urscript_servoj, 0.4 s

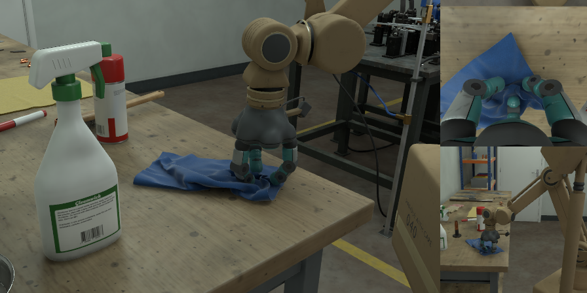R joints -17 26 133 0 90 -88, 515 148 925, 0 0 -100, -26 97 0, 34, tips 0 -27 119, 23 13 120, -24 14 119. Torso joints 48. Camera 529 867 1273, 7 -92 -39, -100 -9 2
servoj([-0.2983, 0.4532, 2.3179, -0.0038, 1.5674, -1.5357])
rq_move(190)
set_thumb([0.000, -0.027, 0.119])
set_index([0.023, 0.013, 0.120])
set_middle([-0.024, 0.014, 0.119])
set_torso([0.048])

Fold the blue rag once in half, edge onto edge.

rq_move(219)
set_thumb([0.000, -0.020, 0.119])
set_index([0.015, 0.008, 0.122])
set_middle([-0.017, 0.010, 0.121])
